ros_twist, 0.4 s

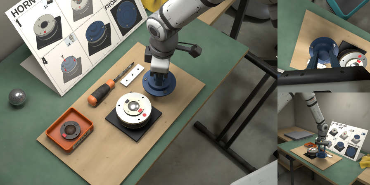R 545 146 89, 0 0 -100, -81 58 0, 32. Camera 0 494 1014, 48 -24 -84, -45 -89 1

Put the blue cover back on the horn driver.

twist: {linear: {x: -0.061, y: 0.135, z: 0.125}, angular: {x: 0.00, y: 0.00, z: 0.00}}
gripper: {position: 0.000}
